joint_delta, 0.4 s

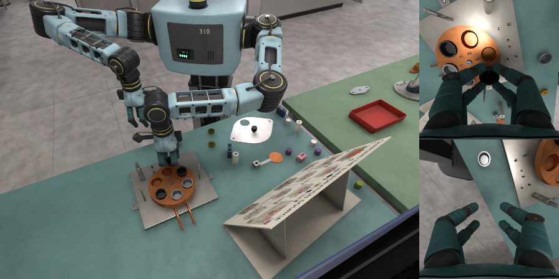R joints 119 52 -117 134 100 -76 64, 343 -158 1010, 0 0 -100, 98 21 0, 35, tips 18 -25 131, 19 26 131, -19 26 131, -19 -26 131. L joints 78 10 -82 81 -101 95 -96, 471 -16 965, -2 1 -100, -97 -25 2, 9, tips 19 13 130, 19 -12 130, -19 -13 130, -19 14 130. Torso joints 735. Base. Camera 911 220 1555, -67 -16 -72, -20 98 -3

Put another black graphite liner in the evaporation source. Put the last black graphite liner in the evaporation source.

R500500500499501500500499t500500500i500501499m500500500r500500500 L467450464428463439461491t499494498i502510496m502509496r502490496 B500500500
